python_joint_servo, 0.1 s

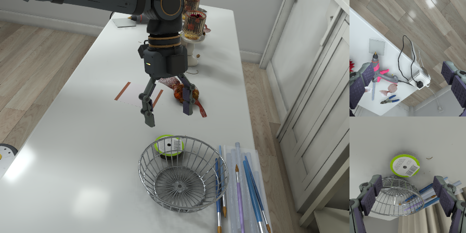R joints 15 30 59 9 -76 87, 454 -535 81, -5 -34 -94, 99 -13 0, 84. L joints 51 0 55 0 -106 0, 641 216 299, 0 0 -100, 0 100 0, 106. Torso joints 862. Camera 117 -879 488, 55 53 -65, 77 -63 13
right.servo_j([0.262, 0.515, 1.027, 0.153, -1.321, 1.518])
right.gripper.move(0.084)
left.servo_j([0.884, 0.000, 0.968, -0.001, -1.850, 0.000])
left.gripper.move(0.106)
torso.move(0.862)

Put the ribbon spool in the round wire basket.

right.servo_j([0.289, 0.502, 0.955, 0.137, -1.282, 1.552])
left.servo_j([0.884, 0.000, 0.969, -0.001, -1.851, 0.000])
